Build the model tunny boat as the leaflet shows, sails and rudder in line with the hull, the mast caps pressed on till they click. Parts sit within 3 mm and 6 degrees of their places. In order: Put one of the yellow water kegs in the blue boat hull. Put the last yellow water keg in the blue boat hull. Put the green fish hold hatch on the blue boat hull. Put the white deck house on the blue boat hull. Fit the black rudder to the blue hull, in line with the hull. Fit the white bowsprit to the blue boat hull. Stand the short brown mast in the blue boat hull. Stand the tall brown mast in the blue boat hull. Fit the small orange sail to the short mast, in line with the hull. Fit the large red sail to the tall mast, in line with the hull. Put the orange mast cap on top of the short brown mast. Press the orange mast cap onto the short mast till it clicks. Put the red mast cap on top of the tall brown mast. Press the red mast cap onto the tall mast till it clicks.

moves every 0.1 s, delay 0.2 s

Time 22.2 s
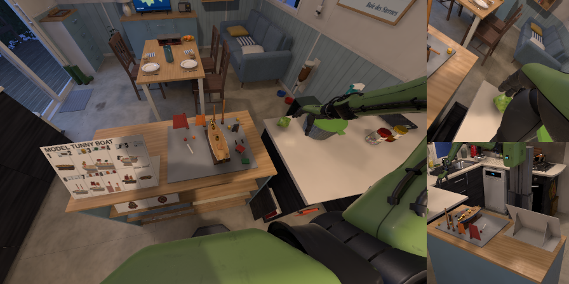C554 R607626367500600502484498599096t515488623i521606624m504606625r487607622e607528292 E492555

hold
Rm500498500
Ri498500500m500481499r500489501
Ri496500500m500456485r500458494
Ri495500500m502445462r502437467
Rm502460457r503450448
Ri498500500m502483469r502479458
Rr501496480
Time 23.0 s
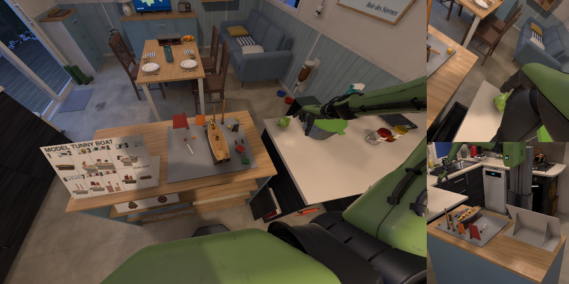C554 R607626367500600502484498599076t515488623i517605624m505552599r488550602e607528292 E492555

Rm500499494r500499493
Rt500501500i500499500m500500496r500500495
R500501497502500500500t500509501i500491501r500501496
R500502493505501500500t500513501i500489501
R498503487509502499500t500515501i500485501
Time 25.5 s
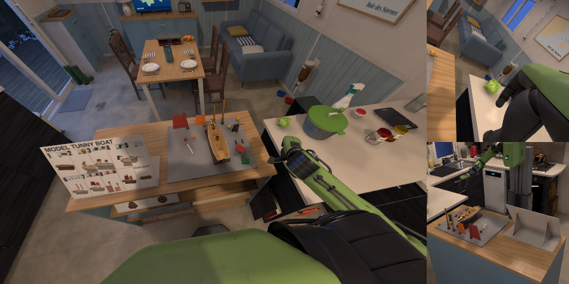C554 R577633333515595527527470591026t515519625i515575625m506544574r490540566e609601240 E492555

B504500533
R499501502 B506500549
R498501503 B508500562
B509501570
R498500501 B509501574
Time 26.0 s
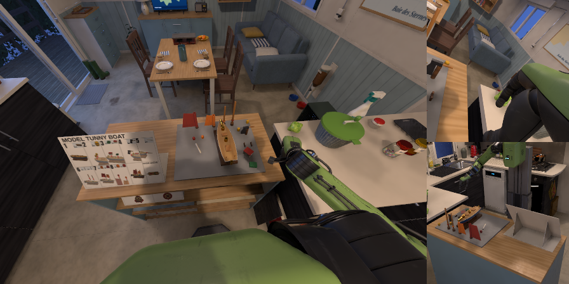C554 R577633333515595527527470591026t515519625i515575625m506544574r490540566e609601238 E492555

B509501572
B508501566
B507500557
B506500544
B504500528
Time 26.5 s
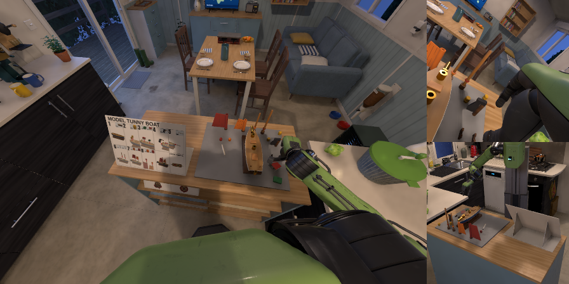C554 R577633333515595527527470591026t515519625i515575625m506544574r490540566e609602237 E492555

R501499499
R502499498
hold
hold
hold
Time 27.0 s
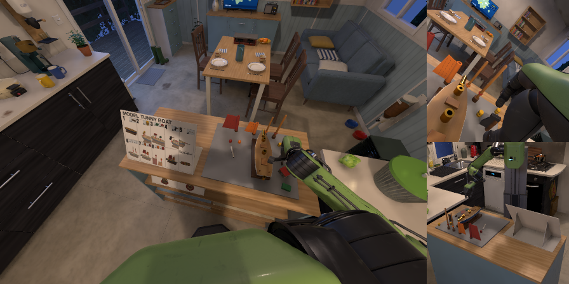C554 R578633333516595527527470591026t515519625i515575625m506544574r490540566e609601240 E492555

hold
hold
hold
hold
R500503500
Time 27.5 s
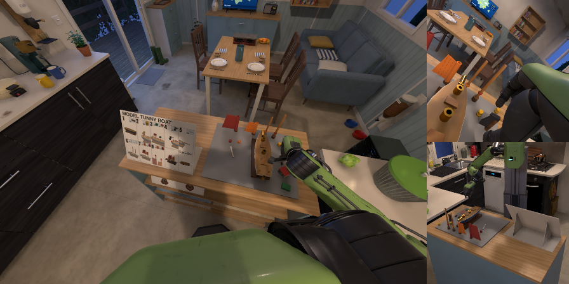C554 R578633333515595527527470591026t515519625i515575625m506544574r490540566e609601240 E492555

R500510500e500509500
R499518500e500518500
R499524500e500524500
R500523500e499524500
R500519500e501520501
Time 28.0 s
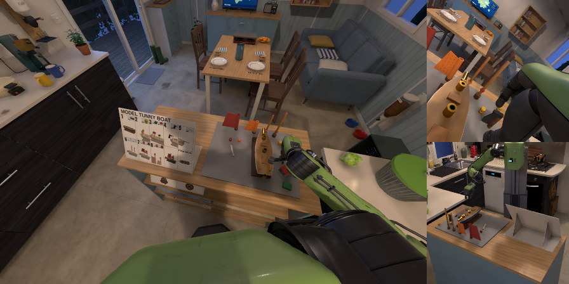C554 R578634333515595527527470591026t515519625i515575625m506544574r490540566e609600240 E492555

R499510500e501512501
hold
hold
hold
hold
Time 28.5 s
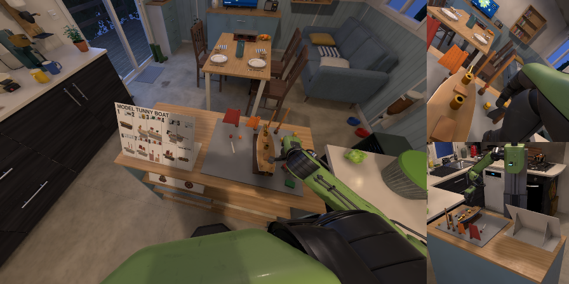C554 R577633333515595527527470591026t515519625i515575625m506544574r490540566e609601240 E492555

E496499
E476495
E446490
E416484
E402481
E408482
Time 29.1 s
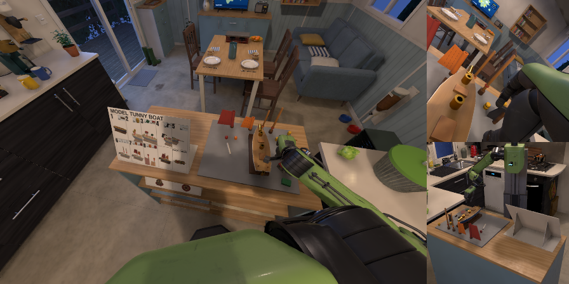C554 R569634339513595528520470593026t515519625i515575625m506544574r490540566e608601248 E487554

E436487
hold
hold
hold
hold
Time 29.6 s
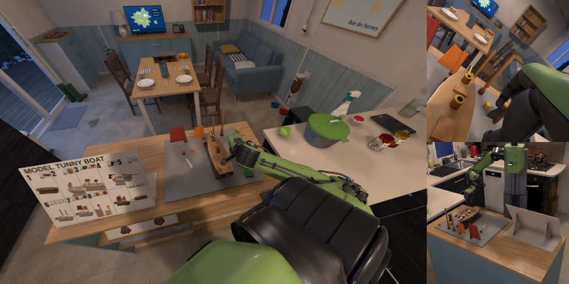C549 R521635356501595531481470593026t515519625i515575625m506544574r490540566e592603289 E464549

hold
hold
R503501510500503499500
R506503523501506498500
R510505536501509498500
R513505545501512498500
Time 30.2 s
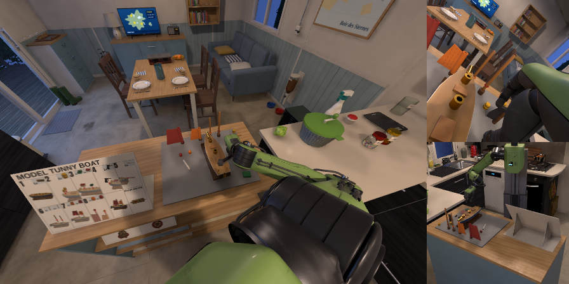C549 R519635358501595531481470593026t515519625i515575625m506544574r490540566e590604290 E463549

R515505551499514498500
R514504554498515498500
R513506554495515499500
R511509553493515500500
R505509546492513501500
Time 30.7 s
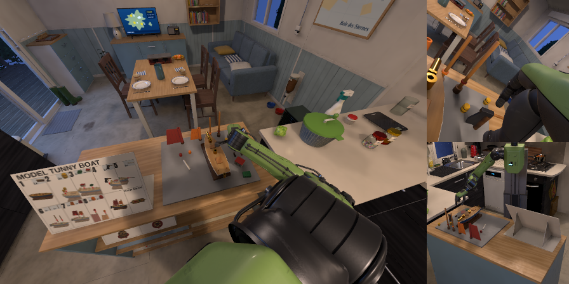C549 R526639381511595529500471596026t515519625i515575625m506544574r490540566e577612298 E463549

R499507538491510502500
R493505529490508502500
R489504523490506503500
R488502517492504503500
R489501512494502502500
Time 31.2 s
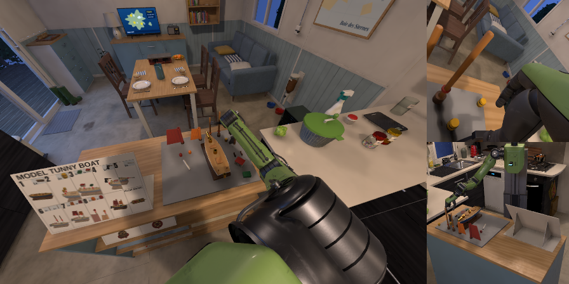C549 R526643402514599510521487597026t515519625i515575625m506544574r490540566e553614313 E463549

R494500507
hold
R500500500500500500500
R500500499
R500501499
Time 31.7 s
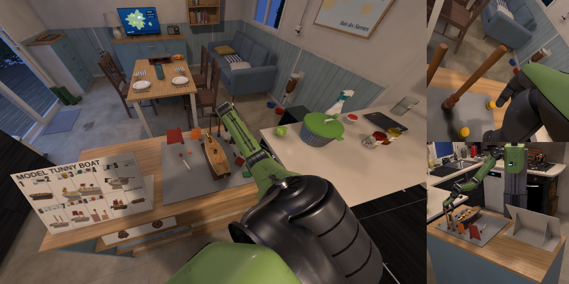C549 R522644407511599500525497597026t515519625i515575625m506544574r490540566e543610319 E463549

R501509499
R501520499500499501500
R502532498500498501500
R502538499500498502500
R502534498
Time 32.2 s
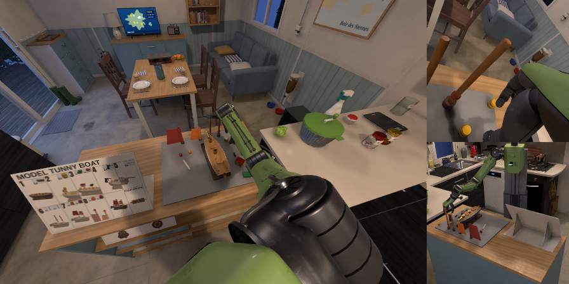C549 R522648407510599500525497597026t515519625i515575625m506544574r490540566e543611318 E463549

R501523497501499501500
R500512497
hold
R500500500500500500500
hold
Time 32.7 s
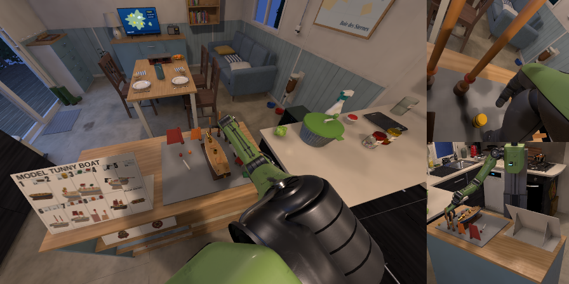C549 R523662406508600500522498597026t515519625i515575625m506544574r490540566e543614315 E463549

R499500501
R498505502500498500500
R498512504500497500500
R498517504500497500500
R497518503500497501500
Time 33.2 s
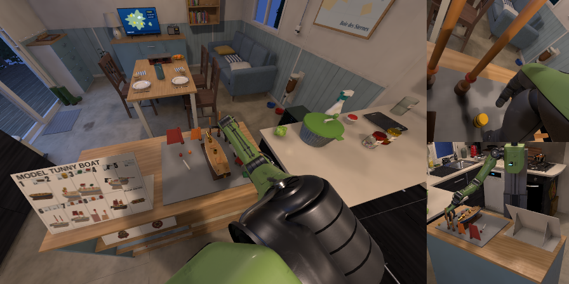C549 R523663407508600501521498598026t515519625i515575625m506544574r490540566e543614315 E463549

R498516501
R500513499500498500500
R501507499
hold
R500500500
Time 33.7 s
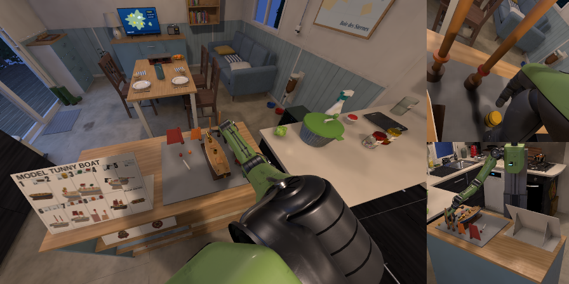C549 R522671408507600500517498599026t515519625i515575625m506544574r490540566e540614316 E463549

Rt500506500i500496500
Rt500507500i500495500
Ri500495500
Rt500505500i500495500
Rt500505500i500495500
Rt500505500i500495500
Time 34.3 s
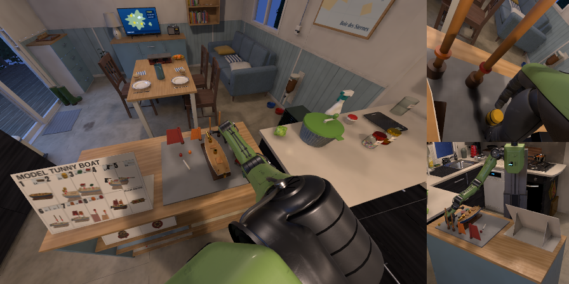C549 R522672408507600501516498599018t515525625i515571626m506544574r490540566e540614316 E463549

Rt500505500i500495500
Rt500505500i500494500
Rt500505500i500494500
Rt500503499i500497499
Rt501507497i501493497m500500498r500500498
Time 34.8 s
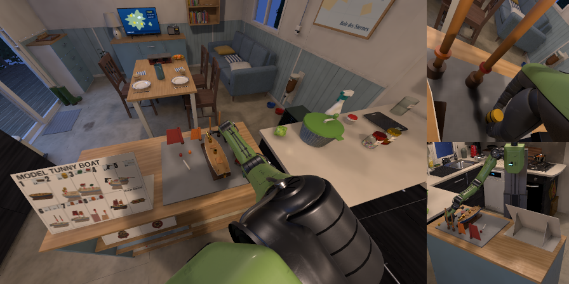C549 R522672408507600501516498599008t515531625i516564626m506544574r490540566e540614316 E463549

Rt501509497i501491497m500500497r500500497
Rr500500497
Rt501509498m500500497r500500497
Rm500500497r500500497
Rm500500497r500500497
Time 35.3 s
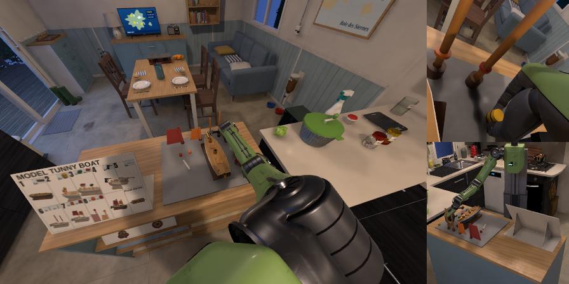C549 R522672408507600501516498599007t515532624i515562625m506544572r490540564e540614316 E463549

hold
R500499500m500500497r500501497
R499491499500501500500
R498482498500501499500
R493473494501498498500m500500497r500501498
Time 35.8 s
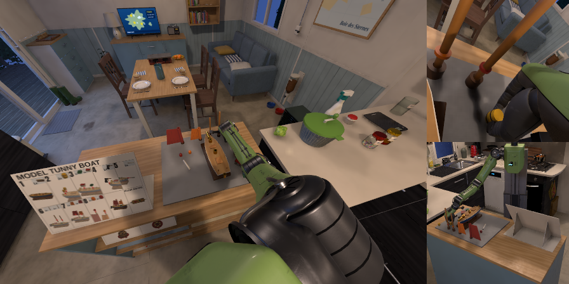C549 R522672407508600500516498599007t515532624i515562625m506544567r490541559e540614316 E463549

R488469489501496497500
R486466483501494496500
R486466478501493496500t500509497m500501498r500501499
R488472472500493496500
R490478466499493496500
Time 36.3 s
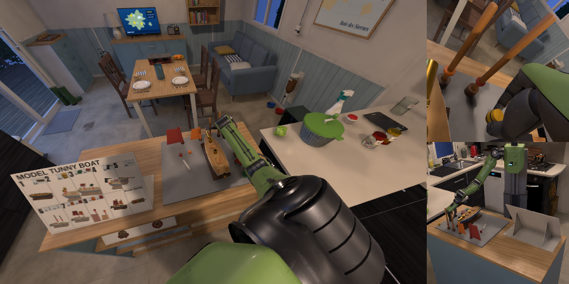C549 R517657402512599503510496599007t515532624i515562625m506544564r490542556e543616313 E463549

R492485458497493496500
R493491451496494496500
R494494447495495497500
R495495446495496498500
R493496448496496500500
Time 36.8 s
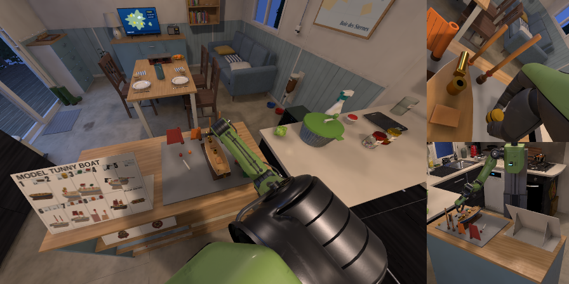C549 R514647382519598502499498600007t515532624i515562625m506545563r490543556e550621304 E463549

R491496449497496502500
R490493448499497505500
R490490447500497507500
R490491453500497507500
R492495462499498506500
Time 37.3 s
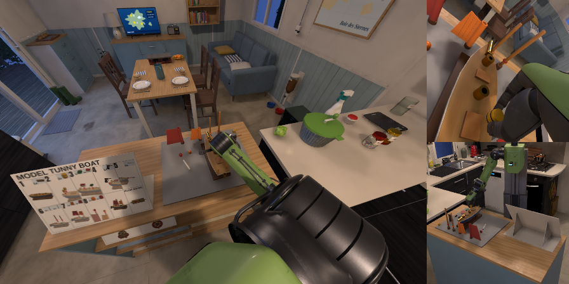C549 R510644355515599500492501600007t515532624i515562625m506545563r490543556e557626291 E463549

R493501474499498505500
R495506483499498503500
R497510491499498502500
R499512495499498501500
hold
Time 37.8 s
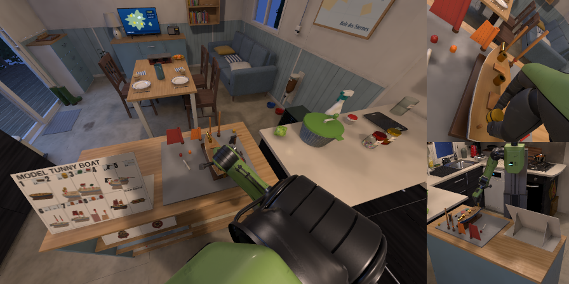C549 R507643340506600500487500599007t515532624i515562625m506545563r490543556e561629279 E463549

R500503499
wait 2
R499502500500499500500
R499504499501497500500
R500504499501497500500
R501503500
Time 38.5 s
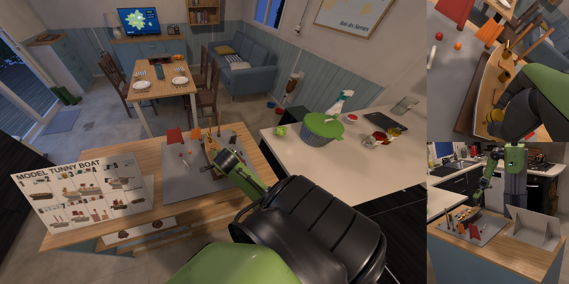C549 R507646339506600500485501599007t515532624i515562625m506545563r490543556e562629276 E463549

R500504501500499500500
R500505500
R500505500500499500500
R500504500
R500504500500499500500
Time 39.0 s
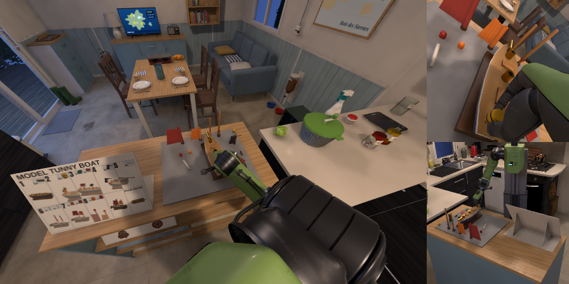C549 R507648339506600501482500598007t515532624i515562625m506545563r490543556e563629275 E463549

R500504500500499500500
R500505500500499500500
R500505500500499500500
R500504500t502508498i502491497
hold
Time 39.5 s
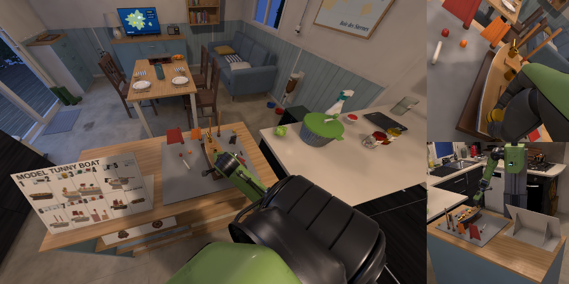C549 R507651339506600501480500598007t514532624i515562625m506545563r490543556e564629273 E463549

Rt501507499i501493498
Rt501504499i500496499m500499502r500500501
Rm500499503r500499502
Rt500502500i500498500m500500501r500499501
Rt500501500i501500500m500501499r500500499
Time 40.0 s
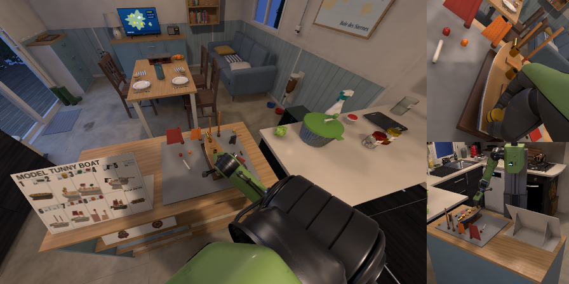C549 R507652339506600501480500598007t515532624i516562625m506545563r490543556e564629273 E463549

Rt500499500i500501500
Rt500497500i500502500
Rt500496500i500503500m500500499
Rt501492500i500507500m500500502r500499502
Rm500499505r500499505
